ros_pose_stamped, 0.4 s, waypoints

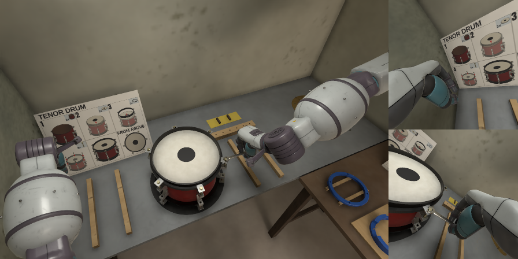R 534 -269 192, 6 -12 -99, 91 -41 11, 5, tips 21 44 153, 30 69 154, 6 70 154. L 972 260 182, 0 0 -100, -100 -8 0, 6, tips 21 -45 154, 30 -71 155, 6 -72 154. Base. Camera 323 218 877, 47 -47 -75, -71 -70 0
right_pose: {position: {x: 0.5337, y: -0.2690, z: 0.1925}, orientation: {x: 0.839, y: 0.540, z: -0.007, w: 0.068}}
right_gripper: {position: 0.0049}
right_thumb: {thumb_x: 0.0213, thumb_y: 0.0443, thumb_z: 0.1529}
right_index: {index_x: 0.0296, index_y: 0.0694, index_z: 0.1544}
right_middle: {middle_x: 0.0056, middle_y: 0.0699, middle_z: 0.1543}
left_pose: {position: {x: 0.9725, y: 0.2603, z: 0.1816}, orientation: {x: -0.735, y: 0.678, z: -0.001, w: 0.000}}
left_gripper: {position: 0.0065}
left_thumb: {thumb_x: 0.0212, thumb_y: -0.0446, thumb_z: 0.1536}
left_index: {index_x: 0.0298, index_y: -0.0713, index_z: 0.1545}
left_middle: {middle_x: 0.0059, middle_y: -0.0716, middle_z: 0.1542}
base: {forward: 0.0000, left: 0.0000, turn_left: 0.000}

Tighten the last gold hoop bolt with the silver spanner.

right_pose: {position: {x: 0.5178, y: -0.2584, z: 0.1918}, orientation: {x: 0.895, y: 0.442, z: -0.011, w: 0.065}}
right_gripper: {position: 0.0000}
right_thumb: {thumb_x: 0.0224, thumb_y: 0.0510, thumb_z: 0.1510}
right_index: {index_x: 0.0294, index_y: 0.0643, index_z: 0.1527}
right_middle: {middle_x: 0.0058, middle_y: 0.0677, middle_z: 0.1532}
left_pose: {position: {x: 0.9727, y: 0.2605, z: 0.1812}, orientation: {x: -0.735, y: 0.678, z: -0.001, w: 0.000}}
left_gripper: {position: 0.0066}
left_thumb: {thumb_x: 0.0210, thumb_y: -0.0440, thumb_z: 0.1536}
left_index: {index_x: 0.0298, index_y: -0.0708, index_z: 0.1548}
left_middle: {middle_x: 0.0059, middle_y: -0.0717, middle_z: 0.1543}
